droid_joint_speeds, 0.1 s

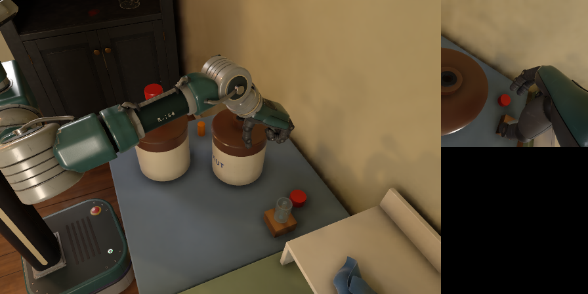R joints -15 124 18 82 113 -59 16, 554 -450 972, 0 0 -100, 98 -18 0, 57, tips 15 10 124, 24 82 125, 6 83 125, -10 40 66, -22 39 59. Torso joints 444. Camera 201 -848 1491, 35 59 -72, 87 -50 1

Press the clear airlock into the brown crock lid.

[-0.06, -0.15, -0.08, -0.34, 0.10, 0.00, -0.45, 0.41, 0.000, 0.000, 0.000, 0.000, 0.000, 0.000, 0.000, 0.000, 0.000, 0.000, 0.000, 0.000, 0.000, 0.000, 0.000, -0.001]
